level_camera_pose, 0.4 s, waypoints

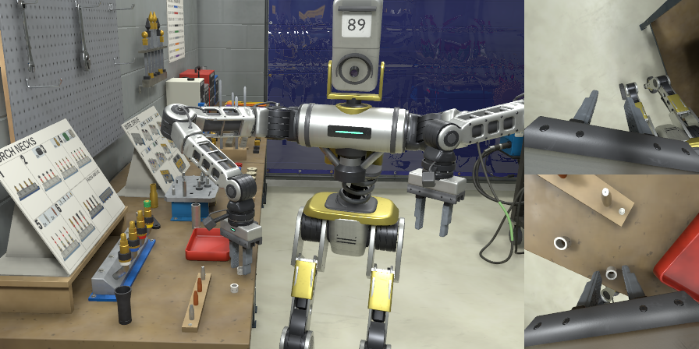R -48 597 1174, 0 100 0, -66 0 76, 37. L 380 436 1054, 0 100 0, -72 0 69, 47. Base. Camera 618, 0 29 96, 100 -1 0
R488649544500600500434500576037 L595609513500600500428500569047 B500500500

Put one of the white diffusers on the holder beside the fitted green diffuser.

R488651544500600500435500576037 L595609514
